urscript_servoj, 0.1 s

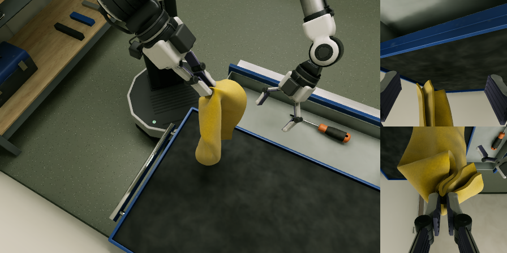R joints 134 -12 42 35 -62 -47, 760 -16 1304, 41 47 -78, -76 65 0, 7. L joints 119 6 62 43 -55 -102, 740 183 1046, 20 -58 -79, 95 32 1, 96. Torso joints 700. Camera 1087 -117 1766, -47 9 -88, 28 96 -5
servoj([2.3337, -0.2079, 0.7355, 0.6150, -1.0826, -0.8226]) # right
rq_move(235) # right
servoj([2.0749, 0.1110, 1.0760, 0.7468, -0.9657, -1.7825]) # left
rq_move(1) # left
set_torso([0.700])

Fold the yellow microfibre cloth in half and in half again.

servoj([2.2769, -0.2150, 0.6559, 0.6197, -1.0554, -0.7840]) # right
rq_move(237) # right
